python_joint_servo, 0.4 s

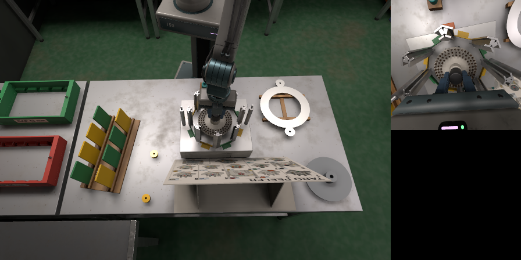R joints -50 46 -32 103 36 42 165, 523 227 142, 0 0 -100, -22 98 0, 30. Torso joints 596. Base. Camera 917 294 848, -40 -15 -90, -30 95 -3
arm.servo_j([-0.869, 0.808, -0.566, 1.792, 0.627, 0.727, 2.882])
arm.gripper.move(0.030)
torso.move(0.596)
base.move(0.000, 0.000, 0.000)

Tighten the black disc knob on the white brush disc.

arm.servo_j([-0.756, 0.765, -0.409, 1.795, 0.458, 0.676, 2.330])
arm.gripper.move(0.045)
